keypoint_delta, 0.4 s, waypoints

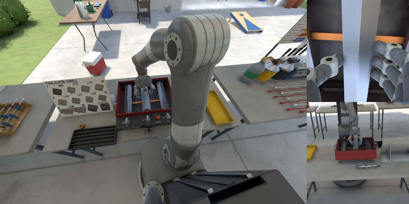R -66 609 507, 1 100 0, -99 1 -13, 51, tips 0 -38 175, 30 36 178, 0 36 178, -30 37 178. Base. Head -15 55. Camera 774, 0 82 57, 100 0 0

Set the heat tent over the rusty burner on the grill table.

R501474499485501499514501503t500514497i500492499m500492499r500493499 B500500500 E499500
